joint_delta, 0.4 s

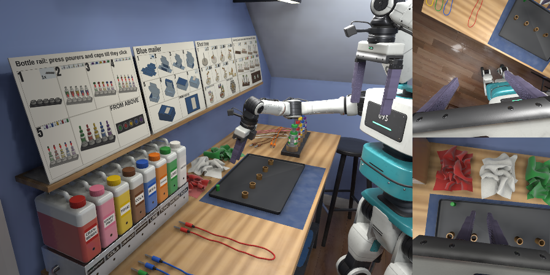R joints 77 32 -66 77 58 -101 75, 610 -262 997, 23 -19 -95, -61 -79 1, 32. L joints 148 34 -98 88 -41 115 -118, 331 173 1338, 0 0 -100, 0 -100 0, 128. Torso joints 405. Base. Camera 886 967 1548, -11 -93 -34, -99 12 0

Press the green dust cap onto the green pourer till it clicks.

R514328471241438610433500 L500500500500501500500500 B500500500
